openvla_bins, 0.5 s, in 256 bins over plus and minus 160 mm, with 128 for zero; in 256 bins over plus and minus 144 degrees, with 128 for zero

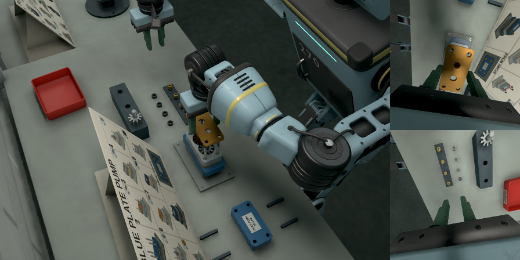R -116 -252 1194, 1 61 79, -89 36 -26, 28. L 25 -15 1048, 1 61 79, -89 36 -27, 58. Base. Camera 992, -1 -61 -79

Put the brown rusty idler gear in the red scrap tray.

164 185 90 128 128 128 64 159 168 67 128 128 128 111 128 128 128
